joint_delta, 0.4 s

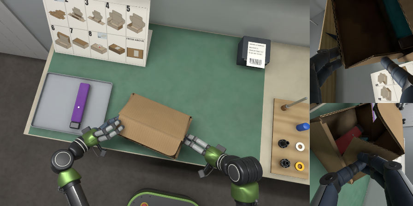R joints -14 -2 113 19 -94 -46, 501 22 894, 40 81 -42, 19 38 91, 0, tips 0 0 143, 12 1 145, -12 4 145. L joints 39 -6 95 64 -70 -113, 520 280 907, 63 -75 18, 47 19 -86, 68, tips 0 44 146, 12 -43 147, -12 -41 147. Torso joints 604. Base. Camera 391 128 1760, 25 4 -97, 19 -98 1

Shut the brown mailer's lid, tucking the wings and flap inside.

R543486514512486463500t500508496i500492496m500493497 L508499471537511452497t500499500i500506500m500500500 B500500500
